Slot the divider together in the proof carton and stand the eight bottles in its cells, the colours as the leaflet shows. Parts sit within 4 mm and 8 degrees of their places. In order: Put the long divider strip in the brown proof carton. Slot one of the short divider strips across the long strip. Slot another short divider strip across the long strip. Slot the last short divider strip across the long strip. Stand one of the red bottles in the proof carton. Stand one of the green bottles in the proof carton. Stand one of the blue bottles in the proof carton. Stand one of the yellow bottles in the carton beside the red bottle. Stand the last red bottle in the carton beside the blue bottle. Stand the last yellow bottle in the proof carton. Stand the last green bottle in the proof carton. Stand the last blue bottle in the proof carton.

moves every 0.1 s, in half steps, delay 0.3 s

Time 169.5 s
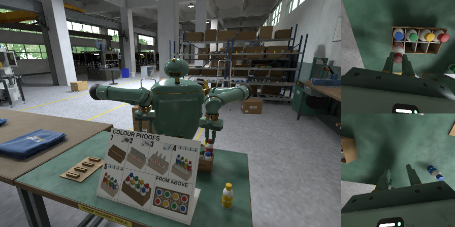C518 R463607489500600500400500493044e394550509 L550611466500600500414500552022e606553512

L500510502
L500510500
L500510500
L498508500
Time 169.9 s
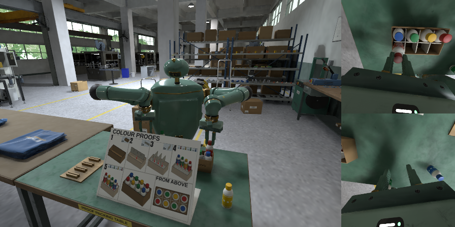C518 R463607489500600500400500493044e394550509 L550614466500600500414500552022e606555512

L498510500
L499510502
L500510502
L500510502
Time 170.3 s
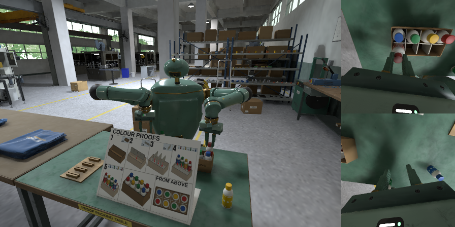C518 R463607489500600500400500493044e394550509 L550616466500600500414500552022e606556511

L499510502
L499510502
L500510500
L502510500
